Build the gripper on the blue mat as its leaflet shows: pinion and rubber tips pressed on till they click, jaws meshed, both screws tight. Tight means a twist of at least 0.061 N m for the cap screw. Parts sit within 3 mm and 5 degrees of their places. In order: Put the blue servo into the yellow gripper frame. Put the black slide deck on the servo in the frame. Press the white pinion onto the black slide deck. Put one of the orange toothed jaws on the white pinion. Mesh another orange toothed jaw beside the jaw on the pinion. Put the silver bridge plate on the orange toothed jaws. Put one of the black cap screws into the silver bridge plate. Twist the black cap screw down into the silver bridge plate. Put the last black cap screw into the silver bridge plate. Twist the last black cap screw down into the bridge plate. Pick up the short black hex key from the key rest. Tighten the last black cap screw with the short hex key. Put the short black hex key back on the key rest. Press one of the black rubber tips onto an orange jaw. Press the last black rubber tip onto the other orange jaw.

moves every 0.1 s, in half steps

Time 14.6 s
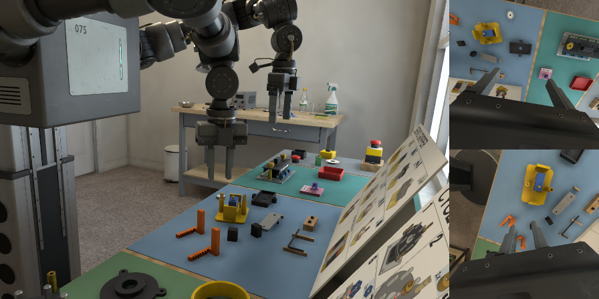C513 R499557428500600500596500526030e483463374 L540530477500600500554500584096e517448532

R470490433499462502500 L494548500500540500500
R470490431499464502500 L493544497500540500500
R470490431499462502500 L493542497500542500500
R470490433500462500500 L493542497500542500500
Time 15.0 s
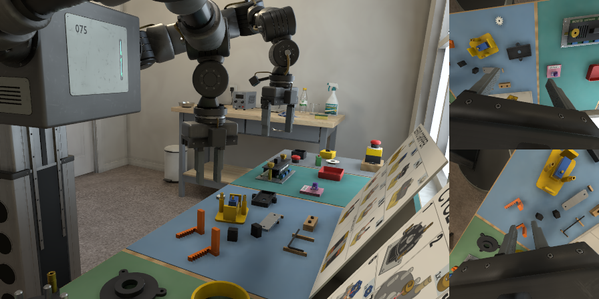C513 R493555415500600500587500549030e479459362 L539539477500600500575500566096e519453532

R471492434500462500500 L494544498500542500500
R476494444500468500500 L493546497498540499500
R482498460499476502500e482490466 L490546498498542499500
R489498476499486502500e488486486 L489546500500542500500
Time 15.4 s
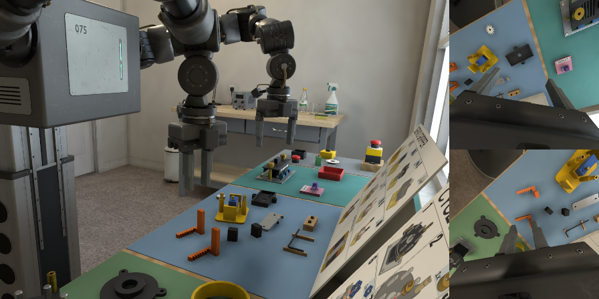C513 R488554404500600501574500567030e474457351 L537548476500600500590500543096e521457531

R493498486498492499500e493492491 L489546500500542500500
R498498490500496500500e495498491 L492546499500540500500
R497500492500496500500 L491546496500540500500
L492544494500542500500
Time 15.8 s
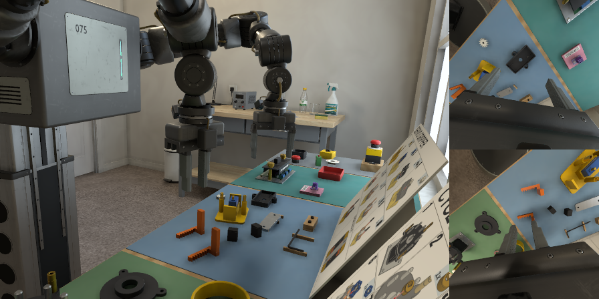C513 R487554402500600500571500570030e473456350 L536557476500600500599500517096e522462530

L492544494500542500500
L493542495498540499500
L493544497500540500500
L494544498500542500500e505518489
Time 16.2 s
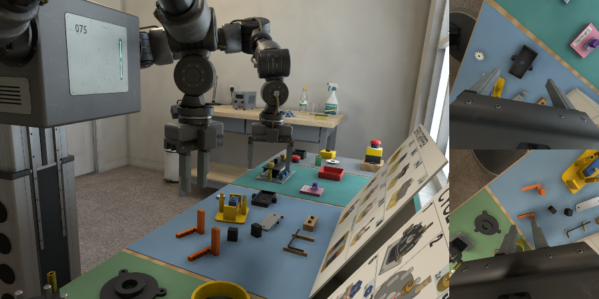C513 R487554402500600500571500571030e473456350 L534565475500600500599500489096e523467528

L493546497500542500500e504516484
L493540497500536500500e504518491
L493528497500524500500e503516493
L494518498498514499500
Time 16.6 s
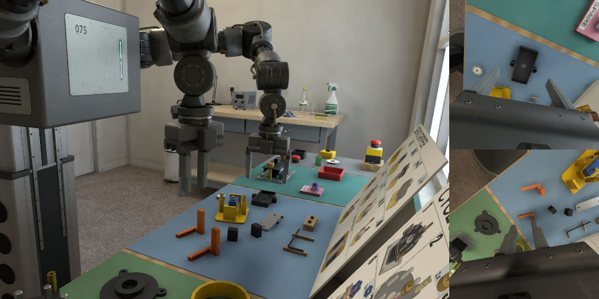C513 R487554402500600500571500571030e473456350 L533573475499600500594501466096e524470525

L496512500498510499500
hold
L500502500500504500500
L500502500
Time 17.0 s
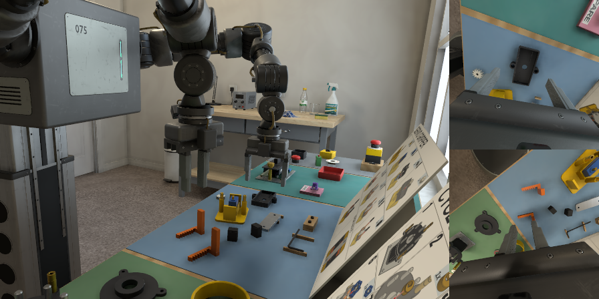C513 R487554402500600500571500571030e473456350 L532575475500600500592500461096e524471525

hold
hold
hold
L500506500501500498492
L500516500
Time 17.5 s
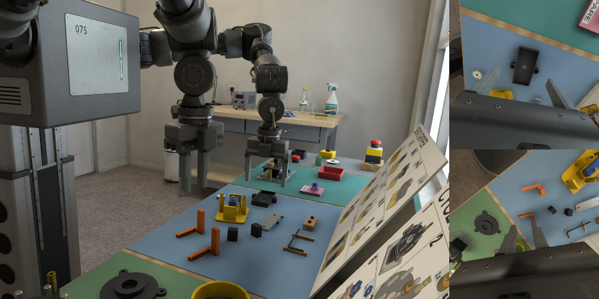C513 R487554402500600500571500571030e473456350 L533575475500600500592500461092e524472525

L500530500
L499540502
L499546502
L499546502
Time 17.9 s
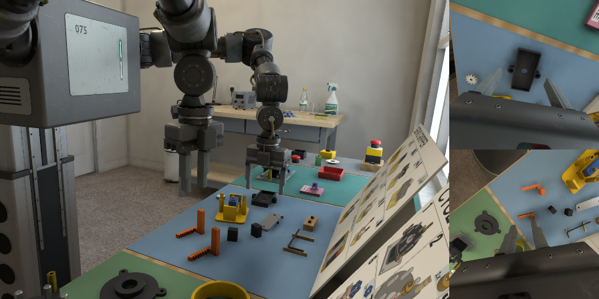C513 R487554402500600500571500571030e473456350 L533582475500600500592500461088e525477524

L497536501
L498524499
L501514498
L502510501
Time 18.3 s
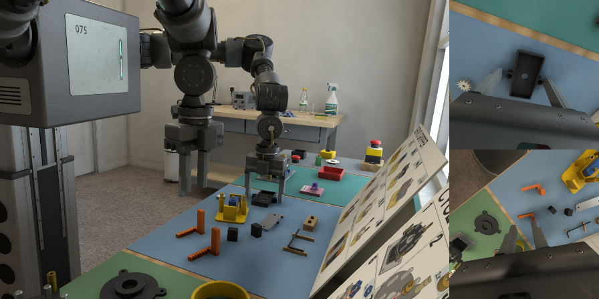C513 R487554402500600500571500571030e473456350 L532588475500600500592500461088e525481523

L502506501
hold
hold
L500500500500500500478
hold
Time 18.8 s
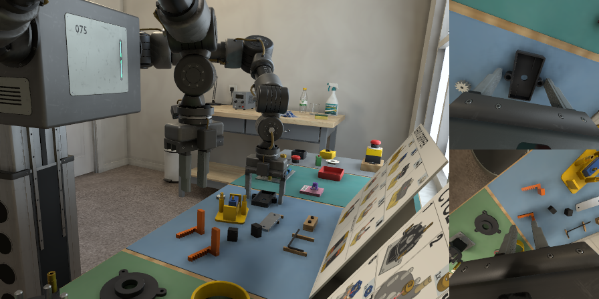C513 R487554402500600500571500571030e473456350 L533588475500600500592500461088e525482523

hold
hold
hold
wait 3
L500484500
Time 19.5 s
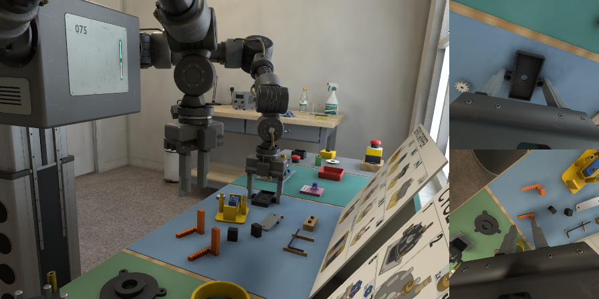C513 R487554402500600500571500571030e473456350 L533588475500600500592500461075e525482523

L500464500
L500440500500498500500
L498428499
L493428491500496500500
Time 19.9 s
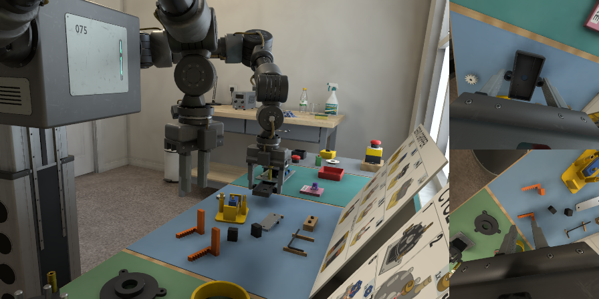C513 R487554402500600500571500571030e473456350 L533579475500600500592500462075e525475525

L483438478500496500500
L469458461499492502500
L455474447501490503500
L446488438502488501500
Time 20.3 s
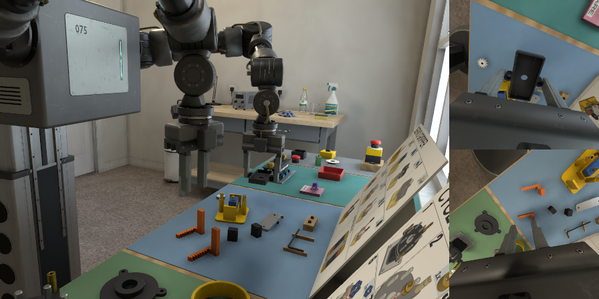C513 R487554402500600500571500571030e473456350 L528570469500600500594500466075e524470522

L443494435500488500500
L441498434500486500500
L441500434500486500500e498504432
L441502434500488500500e494500426
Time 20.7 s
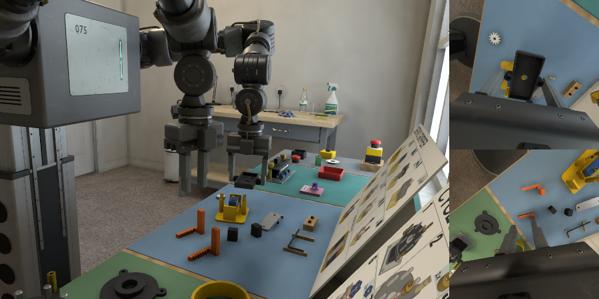C513 R487554402500600500571500571030e473456350 L516569456500600500597500475075e524471509

L444502437499488502500
L459508457
L481514479500496500500
L496516494
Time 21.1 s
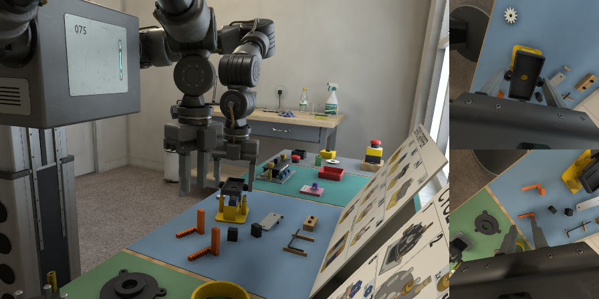C513 R487554401500600500571500571030e472456350 L508571447500600500598500480075e523473499

L499514497
hold
L498504499
L500502500
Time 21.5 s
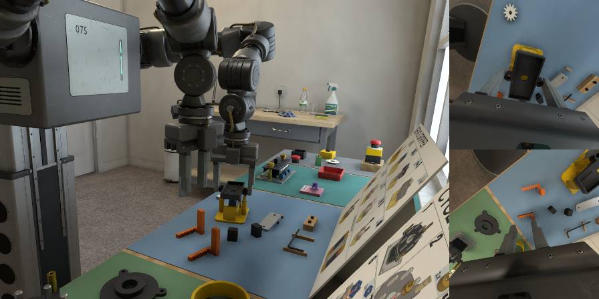C513 R487554402500600500571500571030e473456350 L508572447500600500598500480075e523474498

hold
L502500501
hold
hold
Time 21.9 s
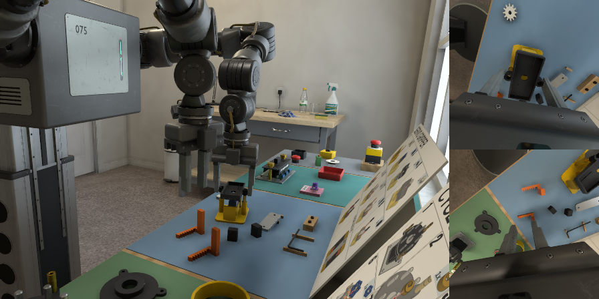C513 R487554402500600500571500571030e472456350 L509573447500600500598500480075e523474498

hold
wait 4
L499502502
hold
L498504504
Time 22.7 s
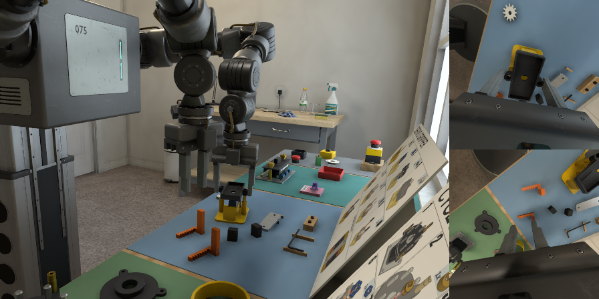C513 R487554402500600500571500571030e472456350 L508573447500600500598500480075e523474498

hold
hold
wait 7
L502500501
hold
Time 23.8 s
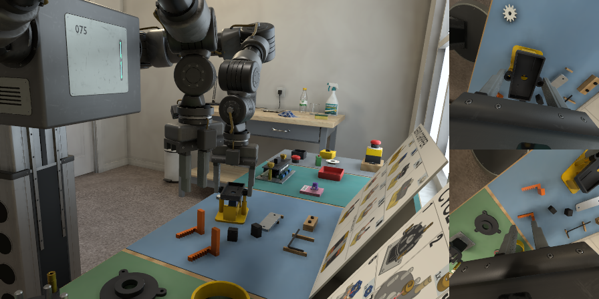C513 R487554402500600500571500571030e472456350 L509573447500600500598500480075e523475498

L500502500
L498504499
hold
L499504502
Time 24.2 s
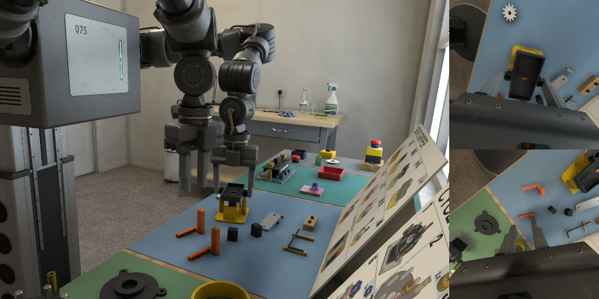C513 R487554402500600500571500571030e472456350 L508574447500600500598500480075e523475498

L499504502
hold
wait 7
L498504499
L498506499
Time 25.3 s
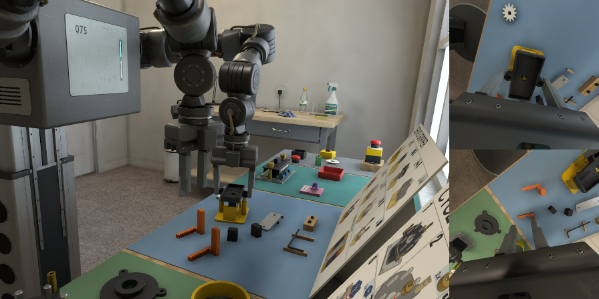C513 R487554402500600500571500571030e472456350 L508575447500600500598500480075e523476498

L500510500
L500510500
L500512500
L498510499
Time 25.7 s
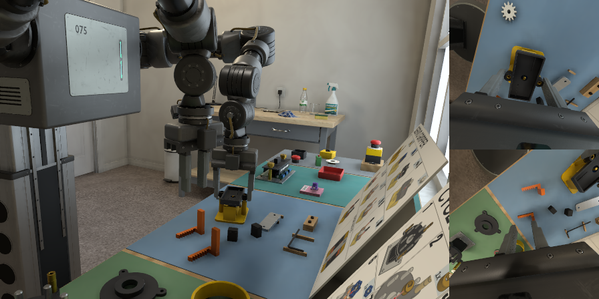C513 R487554402500600500571500571030e473456350 L508577447500600500598500480075e523477498

L500508500
L500506500
hold
L500504500
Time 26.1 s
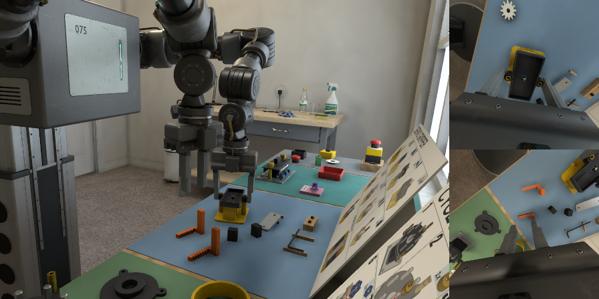C513 R487554402500600500571500571030e473456350 L508578447500600500598500480075e523478498

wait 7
L500504500499500502514
L500504500499500502511
hold
hold
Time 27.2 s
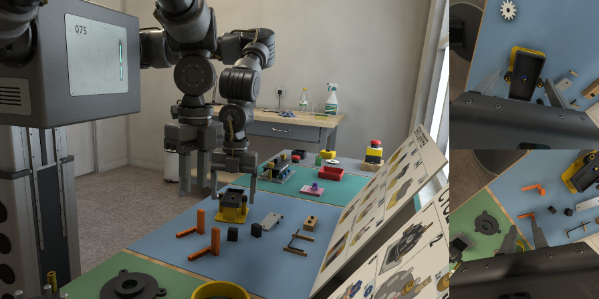C513 R487554402500600500571500571030e472456350 L508578447500600500598500480086e524479498

hold
hold
hold
hold
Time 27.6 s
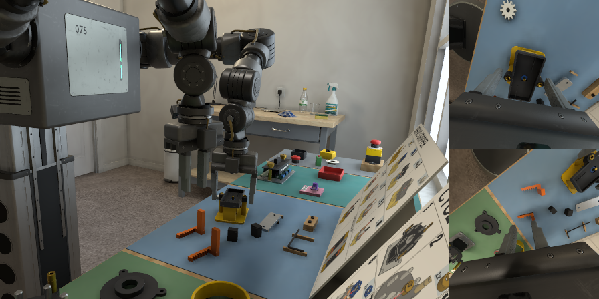C513 R487554402500600500571500571030e472456350 L508578447500600500598500480086e524479498

L500482500
L500464500500500500460
L498448504501506498460
L495450511501514498460
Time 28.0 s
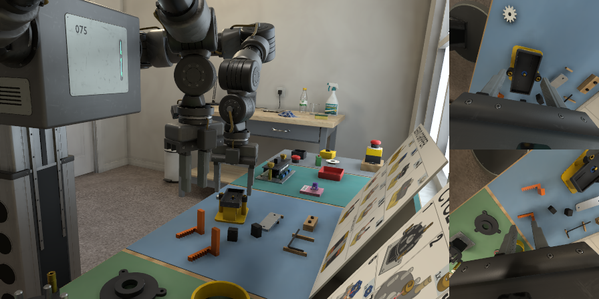C513 R487554402500600500571500571030e472456349 L508572448500600500598500478065e523475499

L493466521500524500472
L489486530500532500500
L489500537502538501500e503488525
L490502539500540500500e502488527
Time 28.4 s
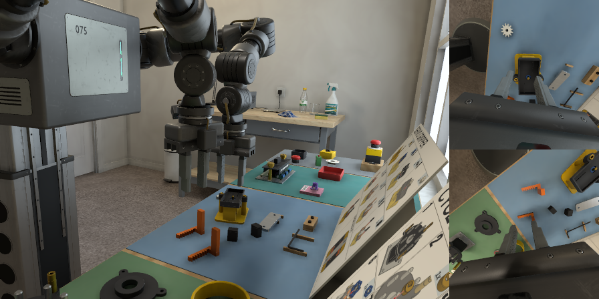C513 R487554402500600500571500571030e472456350 L507569453500600500591500458044e524471503

L491502537500538500500
L491500537500538500500
L489500537502538501500
L492498536500540500500
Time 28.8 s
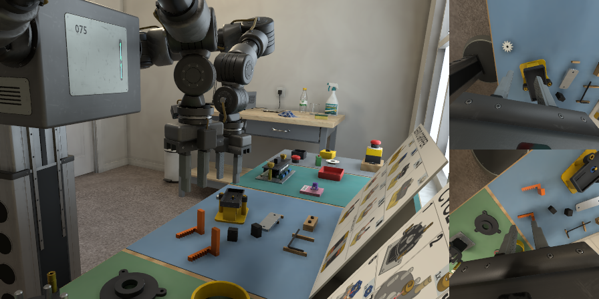C513 R487554402500600500571500571030e473456350 L505569461500600500577500436044e524469509

L490500535500540500500
L490502535500538500500
L490504535502538501500
L492504536500538500500
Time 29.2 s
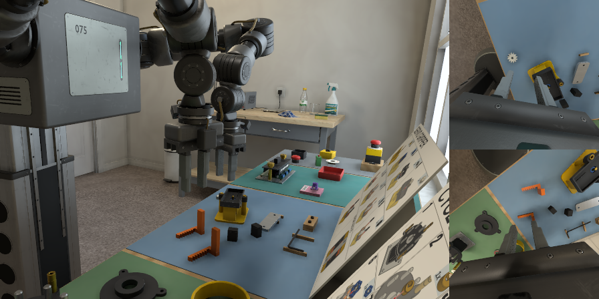C513 R487554402500600500571500571030e473456350 L503569467500600500557500418044e524469514

L492502536500540500500
L492502536500538500500e499496528
L493508532500536500500e499500523
L493522527500532500500
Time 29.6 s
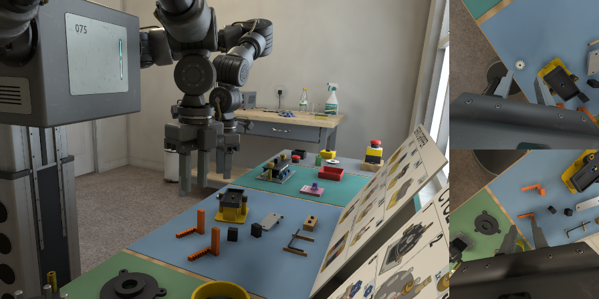C513 R487554402500600500571500571030e473456350 L501570474500600500535500406044e524469520

L495548517500522500500
L498568510
L498564504
L497546501
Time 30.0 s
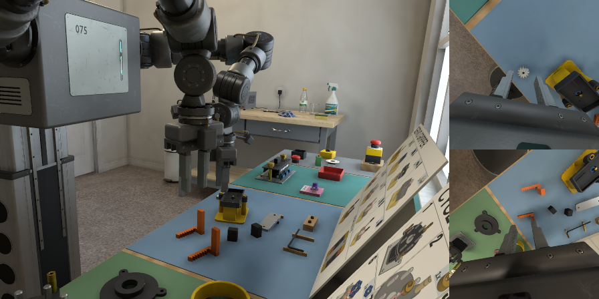C513 R487554402500600500571500571030e473456350 L501581475500600500529500404044e525479521

L498526499
L500518500
L500510500
L500506500
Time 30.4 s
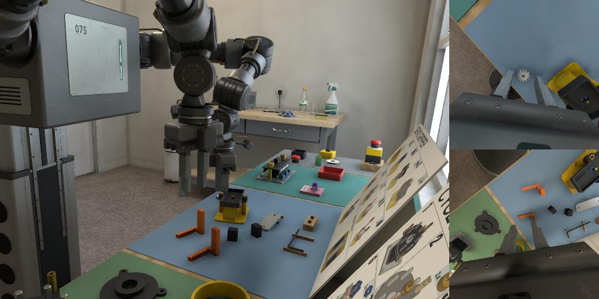C513 R487554402500600500571500571030e473456350 L501585475500600500529500404044e525482521

L500502500
hold
hold
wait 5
L499506502500500500494
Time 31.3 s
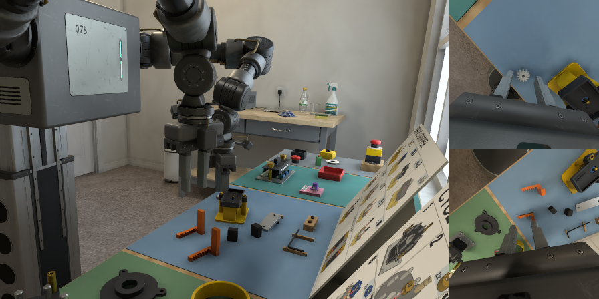C513 R487554402500600500571500571030e473456350 L501585475500600500529500404044e525483521

L499512502
L497514501
L498510499
L498508499500498500500
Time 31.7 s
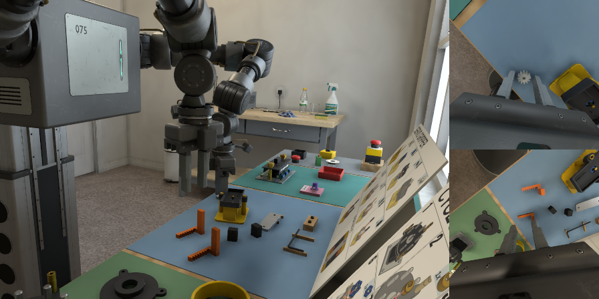C513 R487554402500600500571500571030e473456350 L501587476500600500529500404038e525485521

hold
L497504501
hold
hold
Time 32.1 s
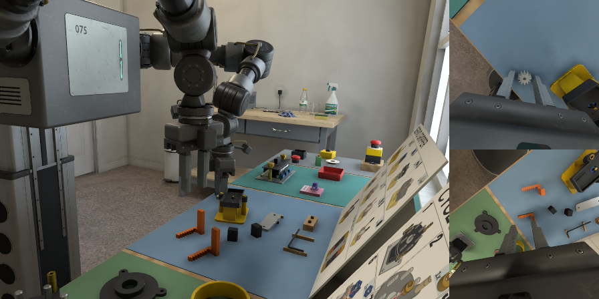C513 R487554402500600500571500571030e473456350 L500588476500600500530500404038e525485521

L500500500
hold
hold
L500500500500500500462
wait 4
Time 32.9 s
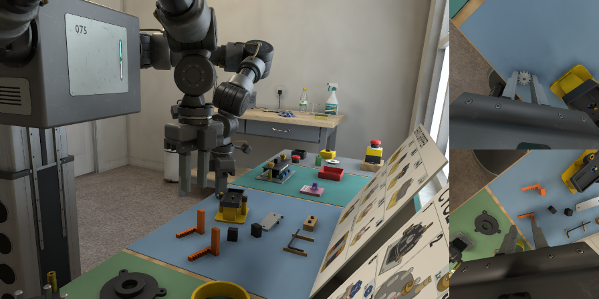C513 R487554402500600500571500571030e473456350 L500588476500600500530500404026e525486521

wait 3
L500484500
L500468500
L500444500e499448497
L497432501
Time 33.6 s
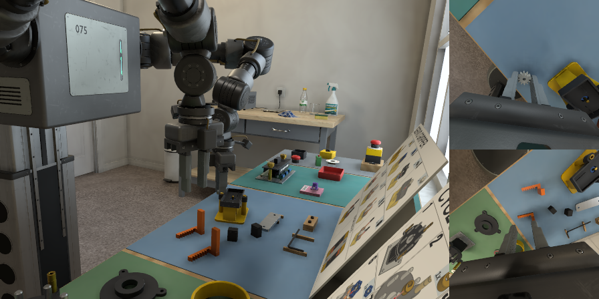C513 R487554402500600500571500571030e473456350 L500583476500600500530500404026e525481521

L500426494
L504434486
L509452467502506501500
L514470452502514501500
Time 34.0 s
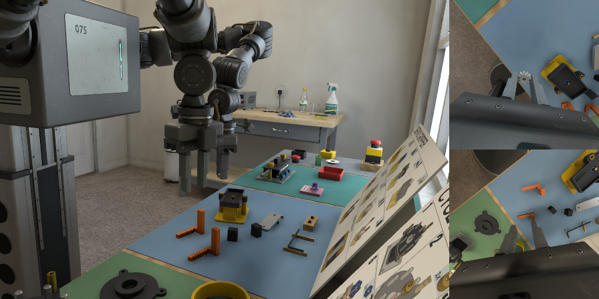C513 R487554402500600500571500571030e473456350 L501570473500600500529500404026e524470520

L519486434500518500500
L520496426500518500500
L522500422500518500500e496496433
L524502423500518500500e495498435
